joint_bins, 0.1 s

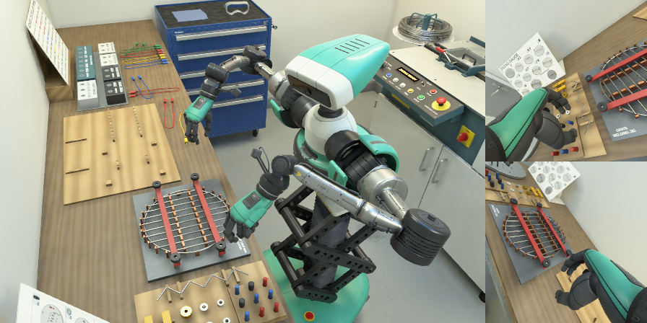R joints 131 82 -100 132 94 -69 23, 420 -210 171, 1 1 -100, 87 49 1, 38, tips 15 20 124, 24 73 126, 7 74 125, -10 40 66, -22 39 59. L joints 149 76 -117 134 79 -82 67, 435 242 173, 1 0 -100, -99 -17 0, 39, tips 15 -20 124, 24 -73 125, 6 -74 125, -10 -40 66, -22 -39 60. Torso joints 212. Base. Camera 689 890 965, -28 -73 -63, -94 35 1

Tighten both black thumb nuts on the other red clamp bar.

128 128 128 128 128 128 128 102 128 128 128 128 128 128 128 128 128 128 128 128 128 128 128 128 128 128 128 128 128 128 103 128 128 128 128 128 128 128 128 128 128 128 128 128 128 128 128 128 128 128
